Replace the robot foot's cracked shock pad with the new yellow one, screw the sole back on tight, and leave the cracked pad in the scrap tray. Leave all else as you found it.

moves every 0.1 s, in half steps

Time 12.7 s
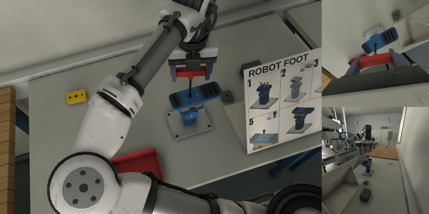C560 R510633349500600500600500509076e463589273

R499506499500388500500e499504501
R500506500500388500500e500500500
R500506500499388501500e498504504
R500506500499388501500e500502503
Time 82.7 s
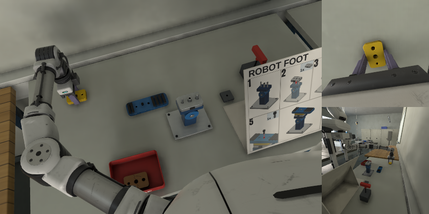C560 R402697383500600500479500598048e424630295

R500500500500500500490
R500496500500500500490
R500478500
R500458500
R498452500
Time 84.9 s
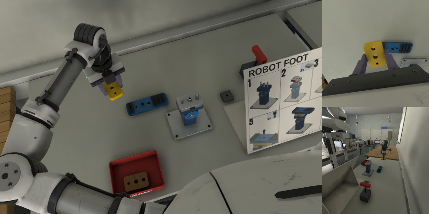C560 R450666367500600500591500542048e420615282

R589460472498588498500e505488511
R589462472498590498500e507488515
R589462472500590500500e510490523
R591462472500588500500e512492527
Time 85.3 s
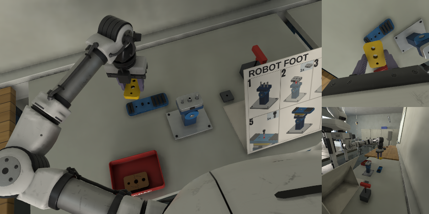C560 R468658361500600500598500478048e421612285

R591462472500588500500e515486532
R591466472500588500500e520462528
R593472470498588500500e521464532
R595478469498584500500e524486544
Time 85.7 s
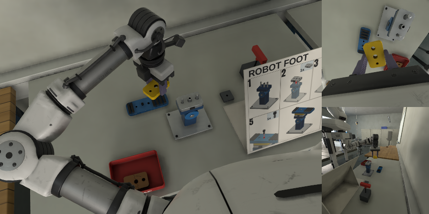C560 R488651355499600500564500423048e425606292

R597492471500572498500e527498551
R593504474500554498500
R572510480500532500500
R547510486500514500500
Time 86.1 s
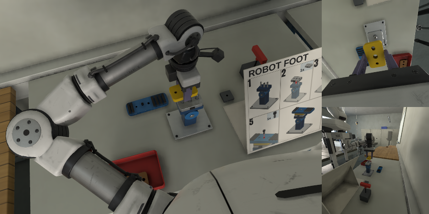C560 R506650350499600500528500404048e431606302

R523508494
R508502499
R502500500
hold
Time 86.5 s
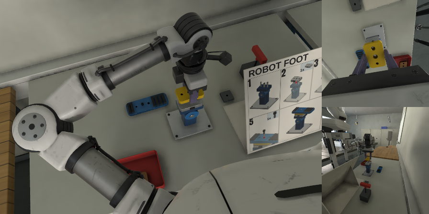C560 R509651349500600500526500404048e432607304

R500502500
R500510502
R502520502
R502520502
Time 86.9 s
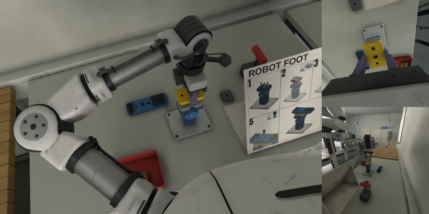C560 R509654349500600500527500404048e432608305

R502516500
R502514500
R500514500
R500518500
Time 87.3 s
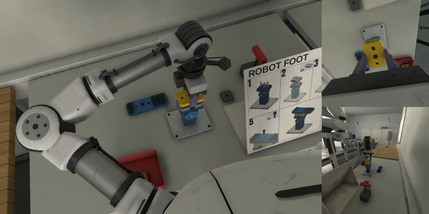C560 R510657349500600500527500404048e432610305

R500520500
R500520500
R500514500
R500508500
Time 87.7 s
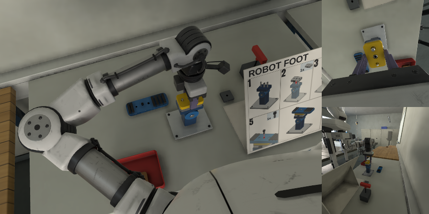C560 R510661349500600500527500404048e432612305

hold
hold
R500504500500500500523
hold
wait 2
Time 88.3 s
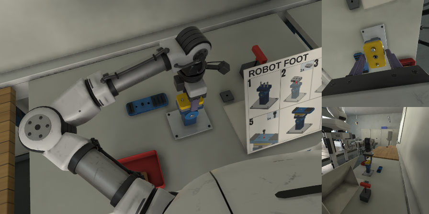C560 R510661349500600500527500404067e432612306

hold
hold
R500488500e502486498
R500470500
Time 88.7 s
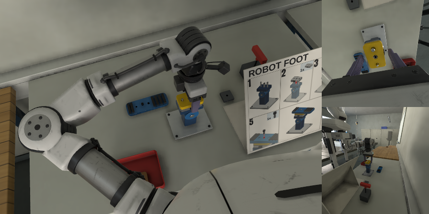C560 R510661349500600500527500404071e432611305

R492454503500500500510
R477446512
R456456524
R435480534e482500472
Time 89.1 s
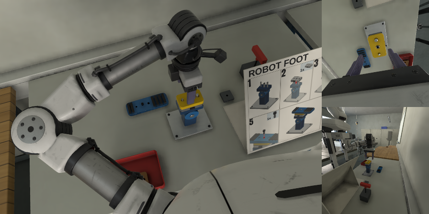C560 R505650352500600500527500404077e431607303

R424512539e477512468
R422538537
R429558534
R435572530
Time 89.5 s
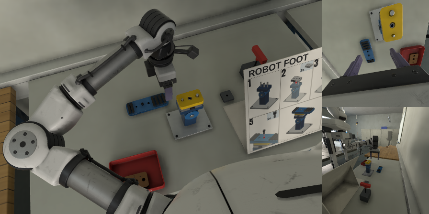C560 R489657360500600500526500404081e426613297

R441580529
R445584527e488538483
R449582526
R454578524
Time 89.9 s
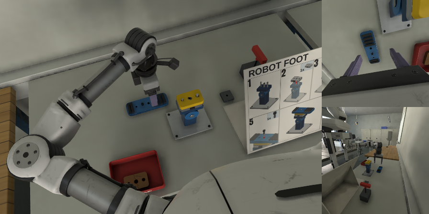C560 R477674365500600499527500404081e423622293

R462564521
R473546514
R485526509
R494512503
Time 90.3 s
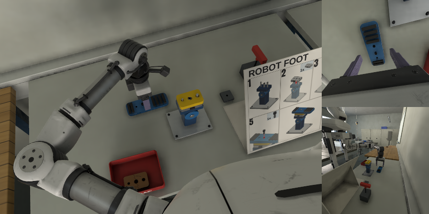C560 R471685369500600500527500404081e423628292

R498502500
hold
hold
R500500500
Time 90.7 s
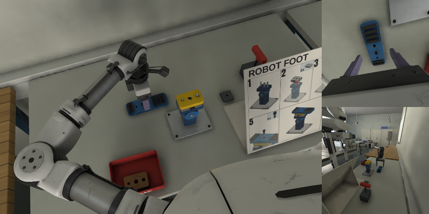C560 R471685369500600500527500404081e423628292

R500504500
R498516500
R498530500
R498542500e500516498
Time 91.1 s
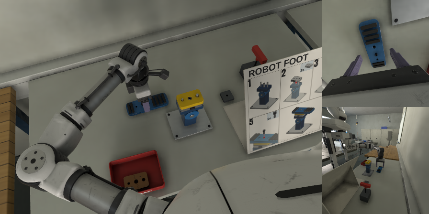C560 R470690369500600500527500404081e423630292

R500546500e500516498
R500538500
R500526500
R500512500
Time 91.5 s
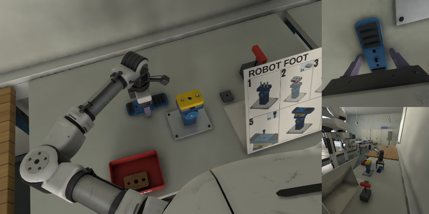C560 R470697369500600500527500404081e423634292

R500504500
hold
R500500500500500500460
R500500500500500500460
R500500500500500500460
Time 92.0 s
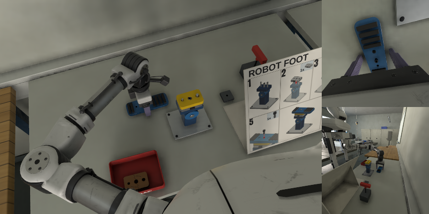C560 R470697369500600500527500404070e423634292

R500500500500500500460
R500500500500500500460
R500500500500500500490
R500498500500500500490
R500490500500500500490
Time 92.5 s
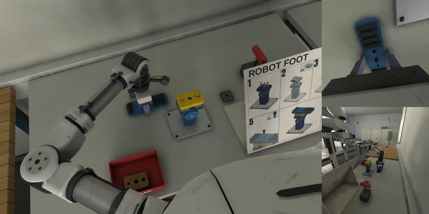C560 R470697369500600500527500404056e423634292

R500478500
R500458500
R500444500
R500448500
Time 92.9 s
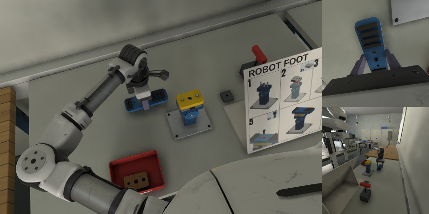C560 R470689369500600500527500404056e423631292

R500462500e500474502
R500480500
hold
hold
hold
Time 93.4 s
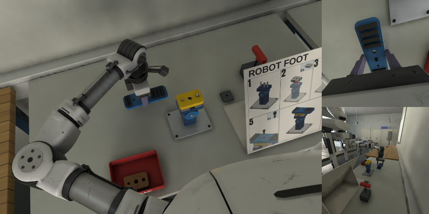C560 R470684369500600500527500404056e423627292

R510482499
R522460496
R537436493
R549422490
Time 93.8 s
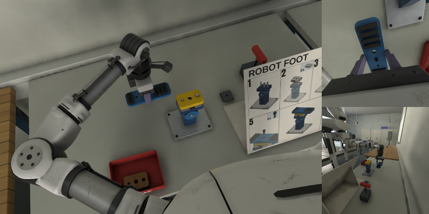C560 R474677368500600500527500404056e424624294

R555414489e516454526
R555414487e518452526
R562420480e520450524
R569430472
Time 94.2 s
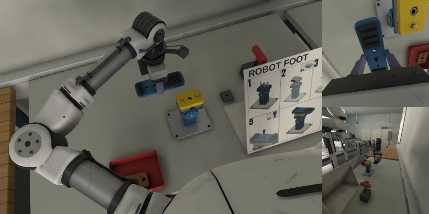C560 R487659365499600500527500404056e427614299

R576442463
R580458455
R581478451e522478526
R575494453e522480524
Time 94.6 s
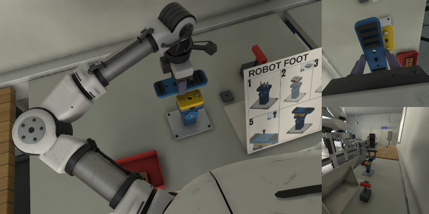C560 R503650356499600500527500404056e432608304

R556502463e518488520
R538506475e513496515
R519504488
hold
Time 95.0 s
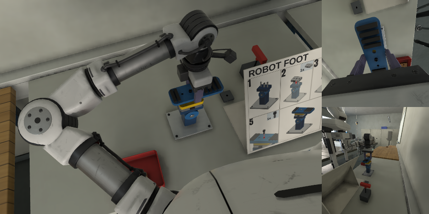C560 R512651350499600500527500404056e434606307

R500498500
hold
hold
hold
R500510500
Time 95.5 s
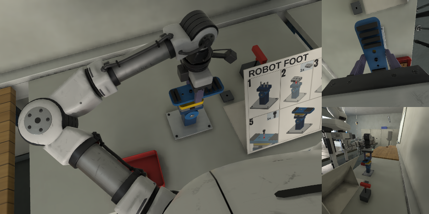C560 R512651350500600500527500404056e434606307

R500520500
R498520500
R498514500
R500512500
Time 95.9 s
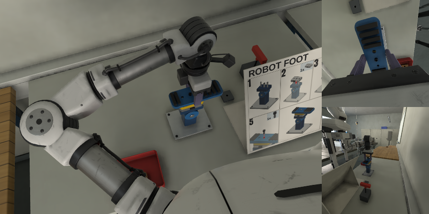C560 R512656350500600500527500404056e434609307

R500510500
R500510500
R500510500
hold
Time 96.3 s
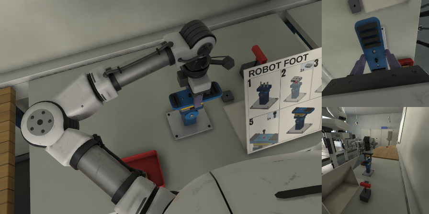C560 R512657350500600500527500404056e434610308

hold
R502506500500500500524
hold
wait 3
R500502500
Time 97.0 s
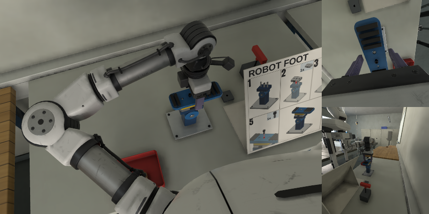C560 R512658350500600500527500404080e434610308

hold
hold
R500490500
R500470500
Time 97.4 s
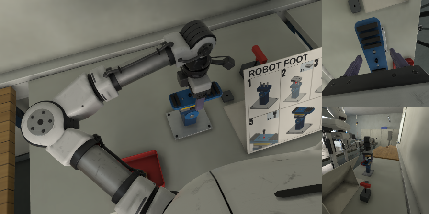C560 R512657350500600500527500404080e434610308

R503450506500500500520e510470503
R512434517e521458512
R529436535
R549452555
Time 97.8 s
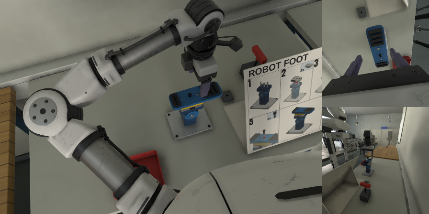C560 R516644355500600500527500404084e438603311

R562472568
R568490572e573486563
R572504569e575492559
R574514565e575500555
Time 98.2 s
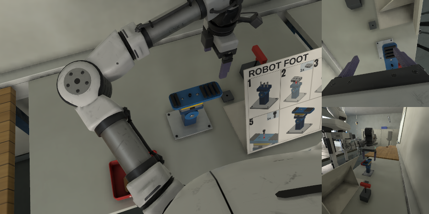C560 R531642370499600499527499404100e453600324

R577522561e579506553
R579528559e580512549
R581532556e582516546
R584536552502502500500e587518542
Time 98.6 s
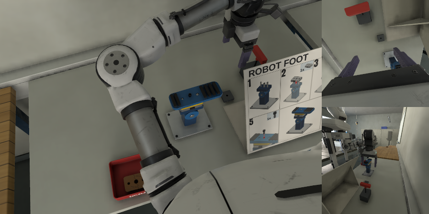C560 R548648382499600499526499404100e470602335

R586538548e587520536
R586538544e589522532
R585536542e590522526
R579534539e587522520
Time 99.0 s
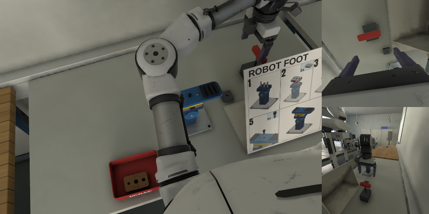C560 R566655392499600499526500403100e490606342

R567530532e577516513
R548522524
R527512514
hold
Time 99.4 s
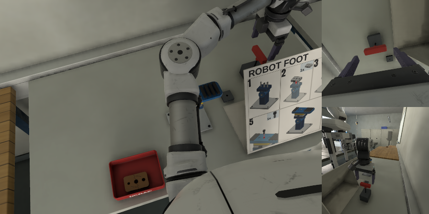C560 R575659396499600500526500403100e502609344

R502502502
hold
hold
R498520500
R498542498498500498500
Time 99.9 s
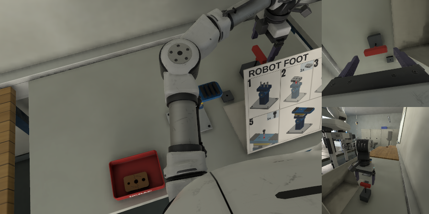C560 R575662396499600500526500403100e502610344

R498560498
R498562500e495526506
R498550500
R500534500
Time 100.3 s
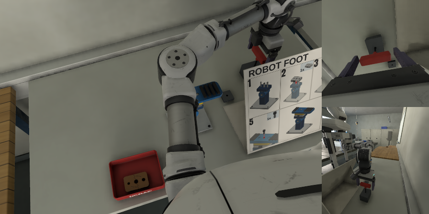C560 R574673396500600499526499403100e501616345

R500518500
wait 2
R500498500500500500460
R500500500500500500460
R500500500500500500460
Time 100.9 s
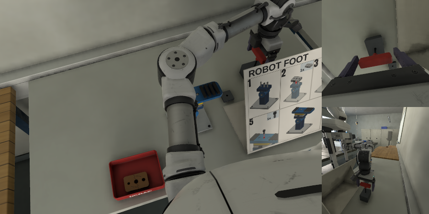C560 R574675396500600499526499403095e500617345

R500500500500500500460
R500500500500500500460
R500500500500500500490
R500496500500500500490
R502482500500500500490
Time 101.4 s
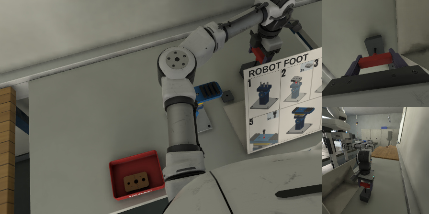C560 R574674396500600499526499403076e500617345

R502464498
R500446498
R500436500502500502500e507464495
R500442500e509466495
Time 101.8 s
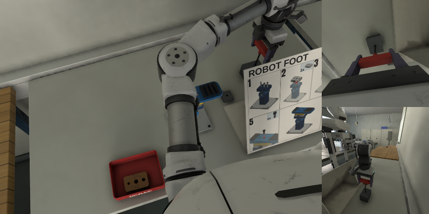C560 R574666396500600499526499403076e501612344

R500456500e505474494
R500476502
R500492500
hold
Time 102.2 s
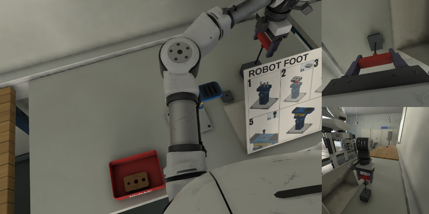C560 R575658396499600500526500403076e502609343

hold
R483488490500496500500
R464476479500486500500
R443462469500460498500
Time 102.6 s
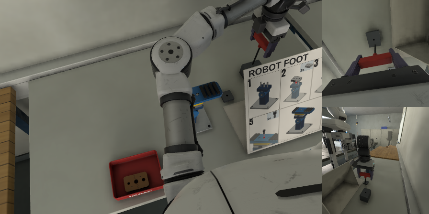C560 R570655393499600500533500406076e497607343

R431454462500434498500e423466483
R429452459498418500500e420458473
R431452460498412500500e428456469
R433454460498410500500e435458468
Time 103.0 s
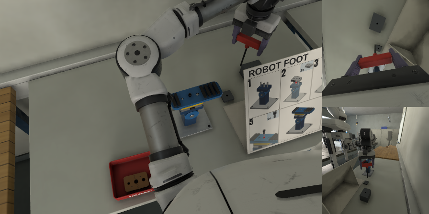C560 R555645384500600500581500441076e481599338

R433454462498410500500e437456462
R433456460498410500500e440456458
R433456460498410500500e439474460
R434458458498410500500e441484462
